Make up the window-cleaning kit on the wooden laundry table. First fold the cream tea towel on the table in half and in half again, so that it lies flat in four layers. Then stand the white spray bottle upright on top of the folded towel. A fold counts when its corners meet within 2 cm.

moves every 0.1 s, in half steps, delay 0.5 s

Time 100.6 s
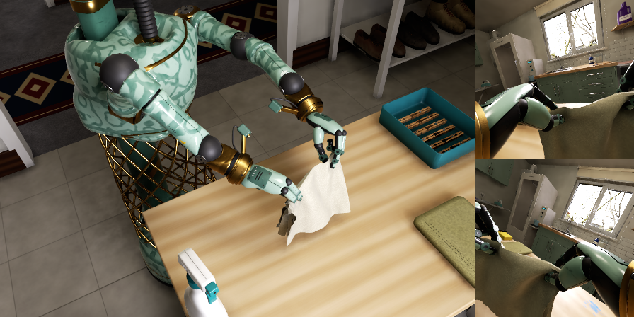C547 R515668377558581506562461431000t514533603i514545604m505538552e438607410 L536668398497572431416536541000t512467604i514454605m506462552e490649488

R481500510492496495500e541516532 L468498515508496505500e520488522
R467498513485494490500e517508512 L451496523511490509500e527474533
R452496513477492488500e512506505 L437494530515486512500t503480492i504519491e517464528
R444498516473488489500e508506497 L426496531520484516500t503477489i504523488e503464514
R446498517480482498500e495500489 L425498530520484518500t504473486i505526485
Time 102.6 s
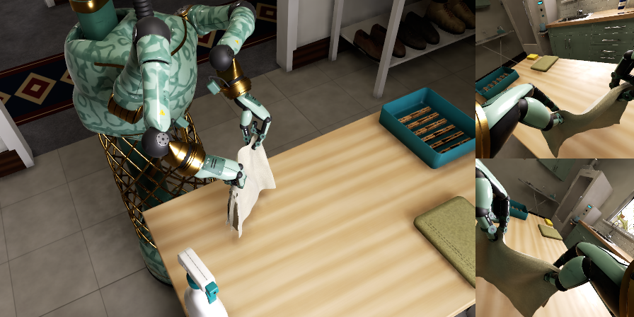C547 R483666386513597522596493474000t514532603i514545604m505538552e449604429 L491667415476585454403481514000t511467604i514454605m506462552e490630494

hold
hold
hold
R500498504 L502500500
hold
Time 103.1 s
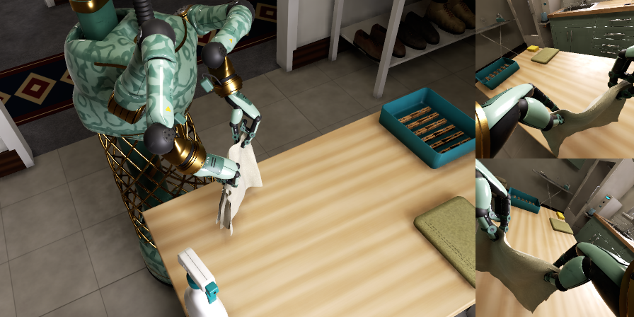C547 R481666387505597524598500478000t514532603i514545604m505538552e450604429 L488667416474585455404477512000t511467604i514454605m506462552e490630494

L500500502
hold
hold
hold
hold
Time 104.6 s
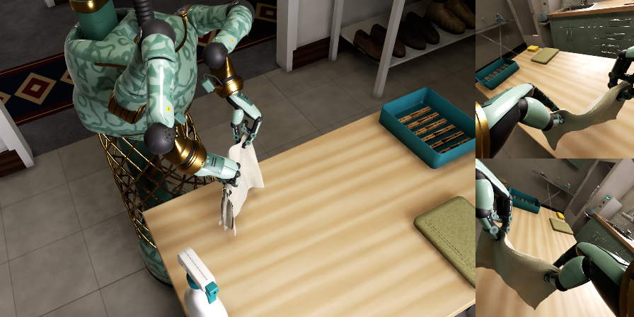C547 R481666387505597524598500478000t514532603i514545604m505538552e450604429 L489667415474585455404477512000t511467604i514454605m506462553e489630493

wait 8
R508516499503498514500 L506516503
R519534496505496527500 L516532502
R525540492507494529500 L524540498500500502500
R529540491506496525500 L528540497
R537538492502498516500 L535538495498500500500
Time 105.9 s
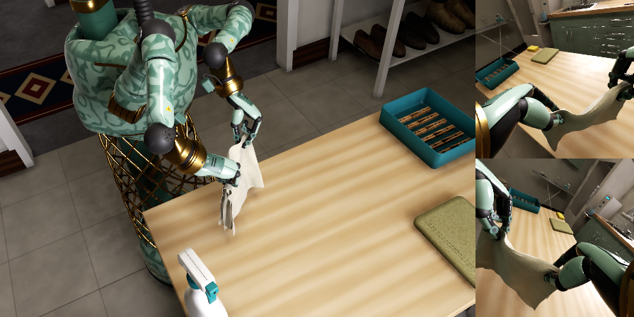C547 R481666387505597524598500478000t514532603i514545604m505538552e450604429 L489667415474585455404477512000t511467604i514454605m506462553e489630493

R545538493 L543536494496500500500
R547538491500500500500 L547538495488498501500e519544506
R547538491 L549542495478498502500t503480492i503518492
R547540491 L549542495470496499500t503482492i503517492
R545540493497502494500 L545542497470494497500t503480492i503518492
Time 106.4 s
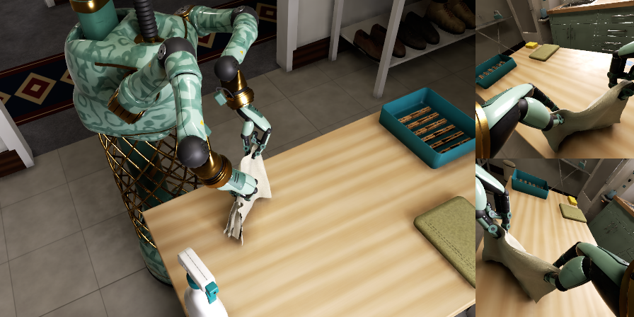C547 R489677384482594529596524482000t514532603i514545604m505538552e461614423 L496677414473585454404476513000t511467604i514454605m506462553e492636493

R539540492496502483500 L539542496479492488500t503482492i502517492
R535540494495504473500 L535542495488490477500t503482493
R533540493493504469500 L533542493495490473500t503479490i503520490
R533540493493504473500 L533542493498490476500t504475488i503523487
R535538494496502483500 L533538495500492484500t503479490i502520490
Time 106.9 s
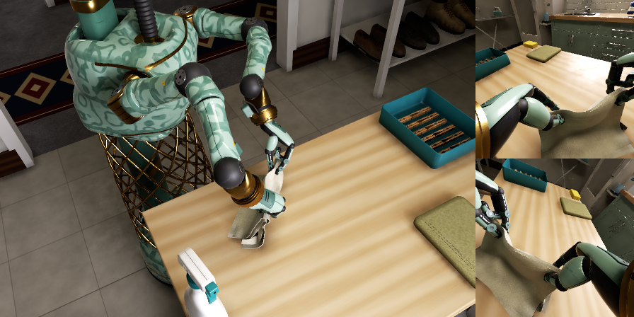C547 R502688381483594529596523482000t514532603i514545604m505538552e467625418 L510688411474574437403478515000t512467604i514454605m506462553e499646498

R535532495497500492500 L533532495499496492500t504475488i504523488
R528522497 L528524497t504477489i504522489
R520514498 L522514500t503481492i503518492
R510506501 L510506503t503482492i503517492
Lt503482493
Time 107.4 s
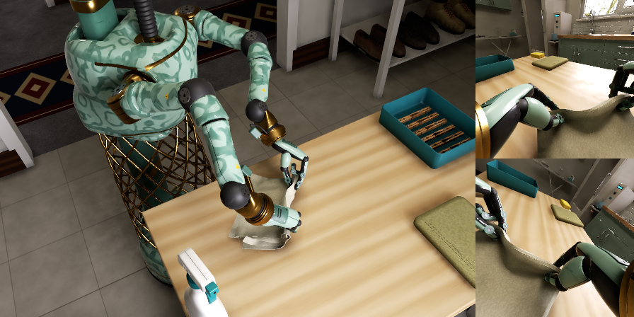C547 R513699378504597525598501479000t514532603i514545604m505538552e468631413 L520699408494573432400499507000t511467604i514454605m506462553e496655494

hold
hold
hold
hold
R496500504
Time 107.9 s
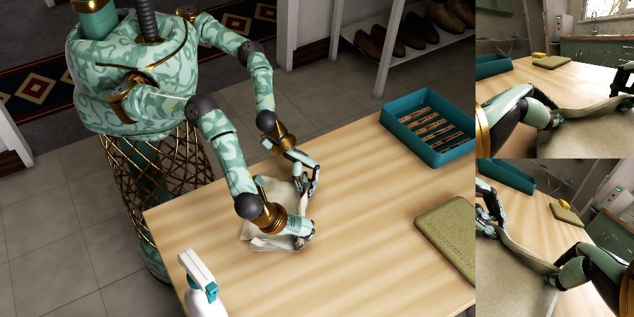C547 R518703377505597524598500479000t514532603i514545604m505538552e469637411 L526703406495573432400500507000t512467604i515454605m506462553e494658492

L495498508
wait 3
R500504504495496514500 L496502504
R504508504489492525500
R510506505490492523500 L497502506
R510504503492494515500
R510502503
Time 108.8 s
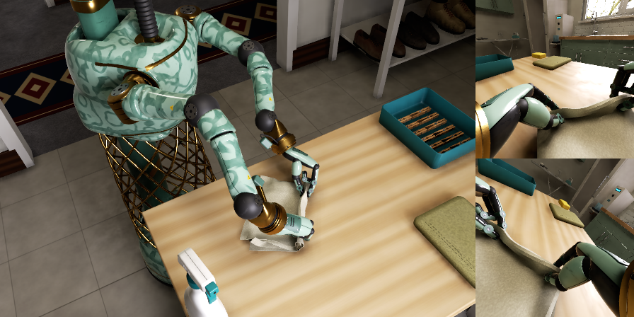C547 R518703377505597524598500479000t514532603i514545604m505538552e469637411 L526703407495573432400500507000t512466604i515454605m506462553e495658492

R508500503
hold
R498500504
hold
hold
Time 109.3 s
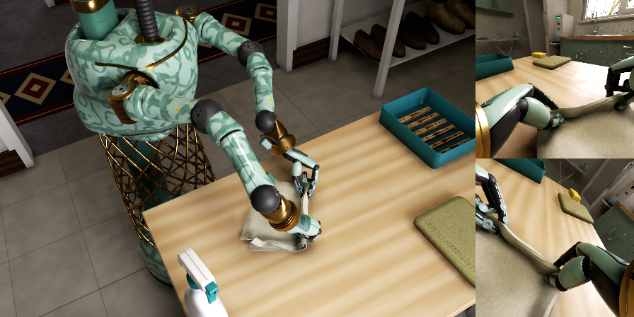C547 R520705376488598517598515484000t514532603i514545604m505538552e471644412 L526704407495573432400500507000t512466604i515454605m506462553e494658492

Rt504533481 Lt503483493m500501500
Rt502524488i505478487m500499502 Lt502489495i501511495m500501502
Rt500506497i501496497m500499503 Lt501501499i499499499m500500505
Rt499492501i499510501m500498507 Lt501510500i498491500m500501508
Rt499489501i499512501m500499508 Lt501512500i498490500
Rt498488502i498513502 Li498490501m500501504
Rt499494501i499506501 Lt500505500i500496500
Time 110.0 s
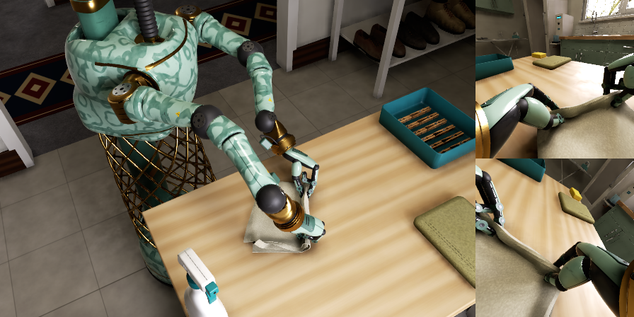C547 R522705376488598517598515484000t514532603i514545604m505538553e471645411 L525704407495573432400500507000t512467604i515454605m506462554e494658492

Ri500501500 Li500499500m499500502
R495494506t500499500i500500499m500500501 L497496506t500501500i500499500
R495476506i500500499 L497480510
R493456505500502500500t500497500i500503500 L498460518t500503500i500497500
R484442502498508498500 L495446526506504499500i500497500e520470522
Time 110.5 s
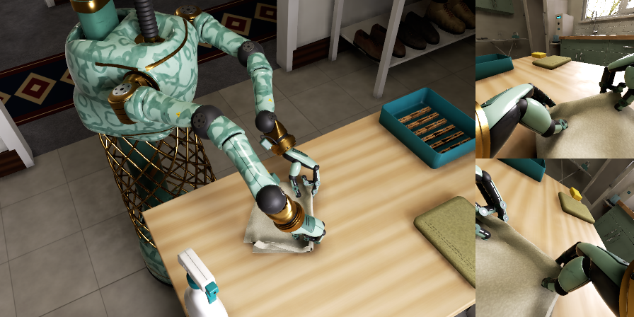C547 R522705376488598517598515484013t513522605i512558606m505536562e471645412 L525704407495573432400500507012t513478604i513443605m506463561e494658492

R470440499496514496500 L491442533512508497500t500503500e517464526
R458460494495522493500 L482456534518514498500e512462521
R449484489493530493500t500499500i500501500 L476474534522516496500i500499500e506468517
R445496486493532493500 L477484532525518494500e503472510
R445498486493532493500t500498500i500502500 L477486532525518494500t500501500i500499500
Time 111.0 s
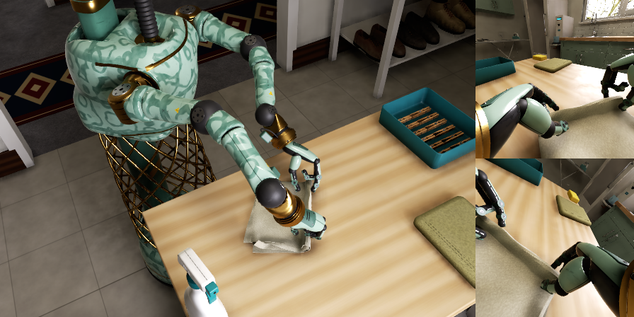C547 R521697375489598517597514481016t513520605i513559605m505536562e471639414 L526696409495574433400500508015t513480604i513441605m505463563e498653495

R447498489493532493500i500501500 L477486532524518496500
R448498493493532493500t500498500i500502500e487474513 L475488530524516496500t500502500i500498500
R450500499494532497500i500501500 L471492523523516494500
R453504505498534500500t500498500i500502500 L468494517521514494500t500502501i500498500
R457508510498534500500 L465496512521514494500
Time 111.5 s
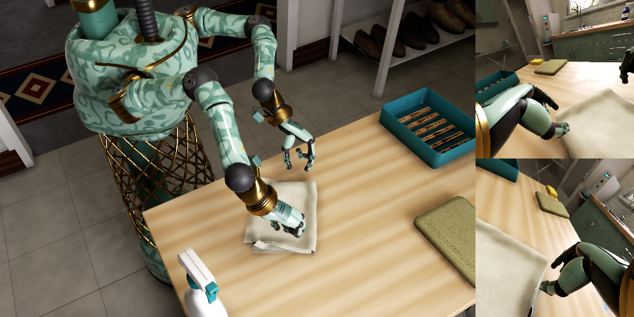C547 R508691372501599512589505456018t512518605i513561605m505536562e468625421 L520689418490587451403501523018t513482604i513440605m505463563e500643501

R461510512500532500500 L465500508519514494500t500501500
R475506509500520500500 L479500506511508495500
hold
R498500504500500502500 L498500504
hold
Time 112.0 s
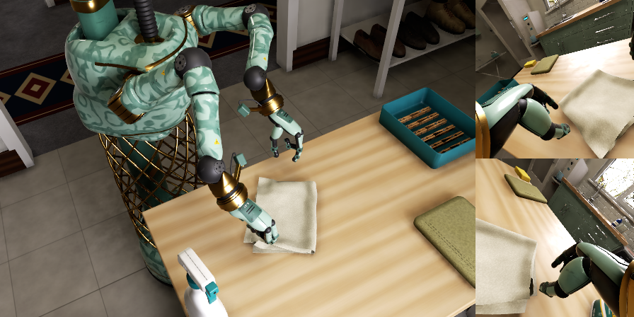C547 R496692371507599507571499430021t512516605i513563605m505536562e466618427 L513687424489595472407500537021t513484605i513437605m505463563e498637501

hold
hold
hold
L500500502
hold
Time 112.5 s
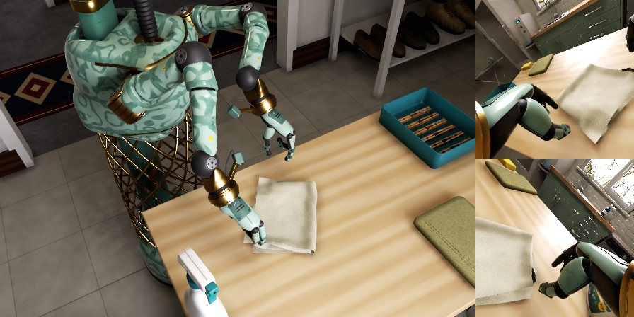C547 R493693372507600506565500424022t512515605i513563605m505536562e466618429 L510687424490597477408500540022t513484604i513437605m505463563e497635500

hold
L498500502
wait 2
L490508503500514498500t500497500i500503500
L480518500501528494500t500492499i500508499m500500498
L478522500501534494500t500497500i500503500m501500500
L478520498503534494500t501489498i501510498m500500498
L478520498503534494500t500499500i500501500m500500501e508520503
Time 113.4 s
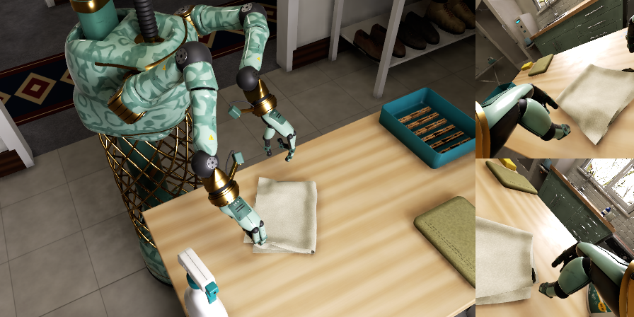C547 R493693372507600506565500424022t512515605i513563605m505536562e466618429 L510687424490597477408500540022t513484604i513437605m505463563e497636500

L476522500501534494500t500495499i500507499m500500499e510524503
L478522500501532494500t499502501i499499501m500500501e508520505
L478522500501532494500t499504501i499497501e504516500
L478524500501532494500t500502501i500497501e504520498
L480528500501530494500i500498500
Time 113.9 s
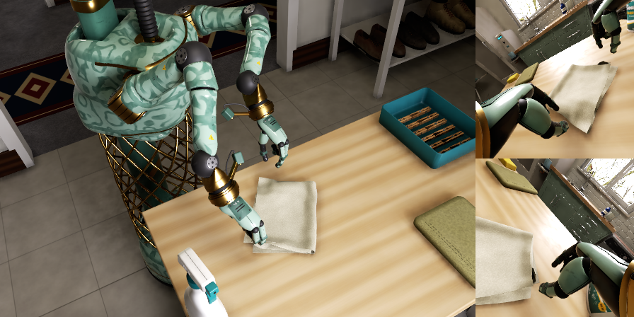C547 R493693372507600506565500424022t512515605i513563605m505536562e466618429 L505693423489598482425504566009t513476603i514446604m505463561e499638501

L486532501500520496500
L492534501
L496526504500502500500
L498518504
hold
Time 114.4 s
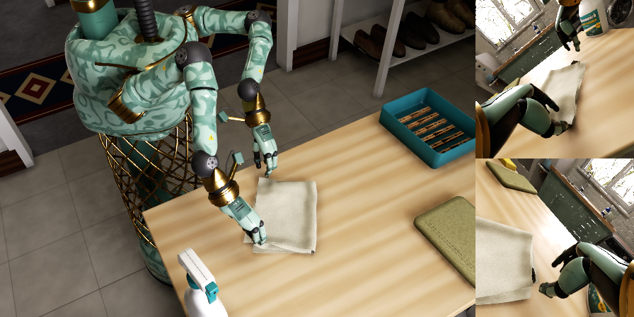C547 R493693372507600506565500424022t512515605i513563605m505536562e466618429 L499700422490599486448507585012t513478604i513444605m505463562e500643502

L498502504
Lt500501500
hold
Lt500497500i500503500
L500502500t500496500i500504500
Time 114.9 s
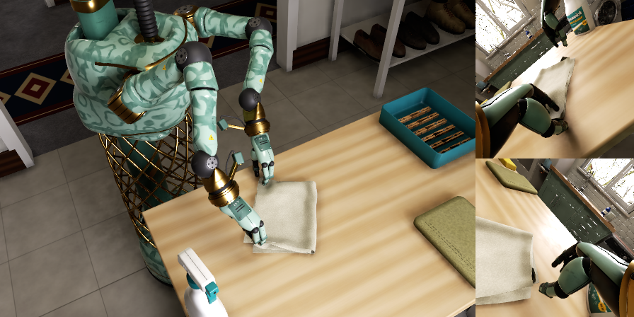C547 R493693372507600506565500424022t512515605i513563605m505536562e466618429 L499706422490599487451507587012t513478604i513443605m505463562e501646501

L500504498i500504500
L500504498t500496500i500504500
L502504498t500496500i500504500
L502504496t500496500i500505500
L502504496t500495500i500505500
L502504496t500495500i501505500
Lt500495500i501505500
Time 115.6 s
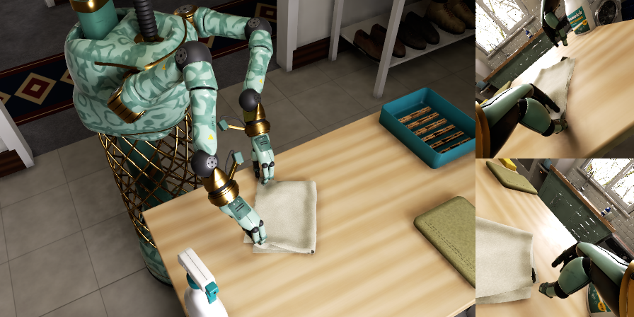C547 R493693372507600506565500424022t512515605i513563605m505536562e466618429 L499706422490599487451507587008t513475604i513447605m505463562e500647500

L500504498t500494500i501505500
L500504500t500494499i501506499
Lt500493499i501506498
Lt500493499i501506498
hold
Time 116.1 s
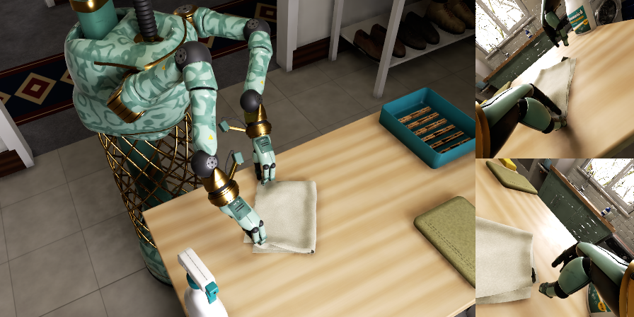C547 R493693372507600506565500424022t512515605i513563605m505536562e466618429 L500706421490599487451507587001t513472605i514453606m505463562e500647499

Li499500500
R499502506t501503500i500497500 Lt501489496i501508497m500500499
R503514526496506496500t501508499i501494500m500500499 Lt501482493i502516493m500500497
R505526545493512493500t500504500i500497500m500501500 Lt502478490i504521490
R502534540492510495500t500506499i500495499e519520532 Lm500500497
R498538522496506498500t501513497i501488497m500500498e515522508 Lm500500497
R494532503t500499500i499500500m499500500e513522493
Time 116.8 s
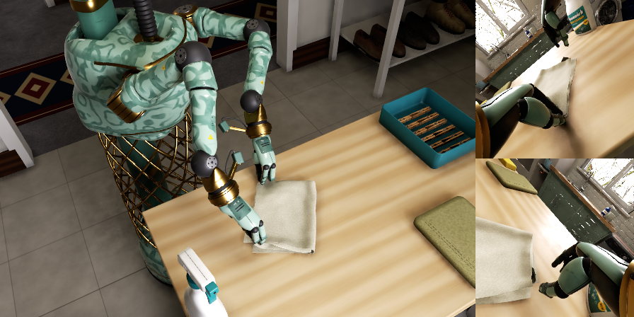C547 R493693372507600506565500424021t512516605i513563605m505536562e466618429 L500706420490599487451507587000t513468605i514456606m505463562e500647499

R493520493500502500500m500500501e509518487 Lm500500497
R493512489i499507502
R493510489 Lm500500498
R495510491 Lm500500498
R495510493t500499500 Lm500500498
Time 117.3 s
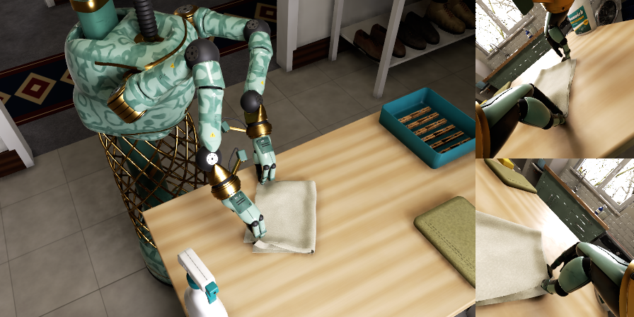C547 R493701379511599501559494419006t513527603i514553604m505537561e471623435 L500706420490599487451507587000t513468605i514457605m505463558e500647499

R496508496 Lm500499498
R496508498
hold
hold
hold
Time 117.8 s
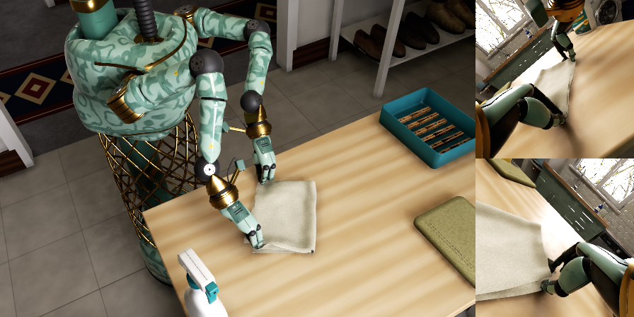C547 R492705375511599501558494419016t513520604i513559606m506537563e472626432 L500706420490599487451507587000t513468605i514457605m505463554e500647499

hold
R500504502498500498500t498499501
hold
hold
R498506502t499503499i500495499m500500499
R498506504498502500500t500509498i501490498m500500498
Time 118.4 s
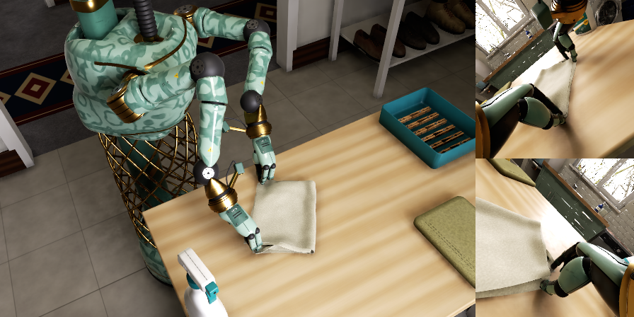C547 R492705375511599501558494419016t514520604i513559606m506537563e472626431 L500706420490599487451507587000t513468605i514457605m505462553e500647499

R496504504498504500500t500515496i502484496m500500497
R496504504500506500500t501519494i503482494m500500497
R497502506500506500500t501515495i502486495m500500497
R497502506500506500500t501510497m500500497
R495502506500508500500t501509497i501492497
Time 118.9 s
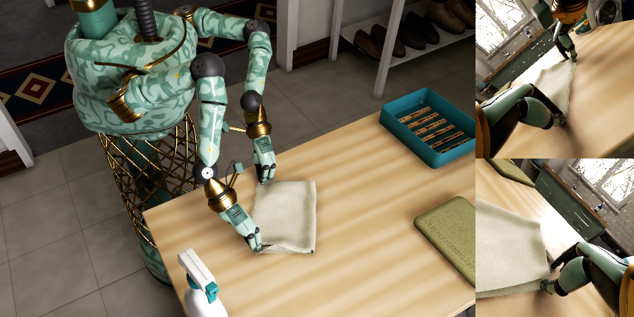C547 R491705375512599500557493418008t514524604i513553604m506537561e472627432 L500706420490599487451507587000t513468605i514457605m505462553e500647499

R495502506498510500500t501509497i501492497m500500497
R497504506498510500500t501509497i501491497
R495504506500510500500i502490496m500500498
R495506506500508500500i502490496m500500498
Rt502507498i502492497m500500498
